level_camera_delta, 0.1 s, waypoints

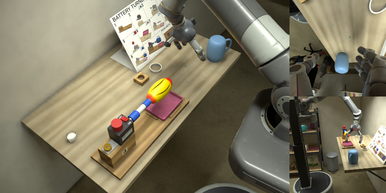R 193 898 1030, 40 91 13, -50 9 86, 116, tips 0 -71 176, 30 69 178, 0 69 178, -30 69 178. Base. Camera 1056, -2 77 64, 100 3 0

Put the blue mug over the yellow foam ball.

R524507538516506478501t500501500i500500500m500500500r500500500 B500500501
